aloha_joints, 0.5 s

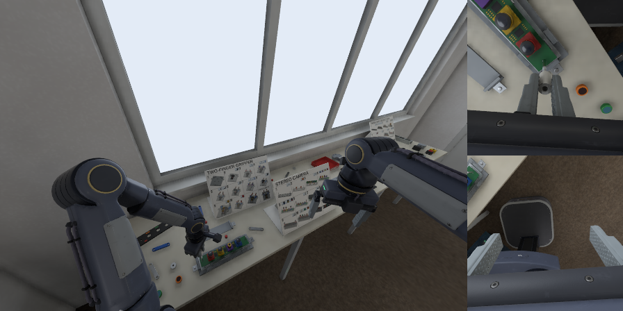R joints -13 8 5 91 -20 87 20, 400 -197 428, 0 0 -100, 0 -100 0, 110. L joints 20 29 16 128 -55 35 -53, 344 236 123, -1 0 -100, -99 10 1, 15. Torso joints 597. Base. Camera 59 21 831, 81 20 -55, 24 -97 0
[0.356, 0.514, 0.281, 2.233, -0.959, 0.606, -0.929, 0.13, -0.235, 0.141, 0.085, 1.593, -0.344, 1.526, 0.356, 1.00, 0.597, 0.000, 0.000, 0.000]

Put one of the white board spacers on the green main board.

[0.340, 0.557, 0.240, 2.233, -1.023, 0.564, -0.878, 0.00, -0.235, 0.141, 0.085, 1.593, -0.344, 1.526, 0.356, 1.00, 0.597, 0.000, 0.000, 0.000]
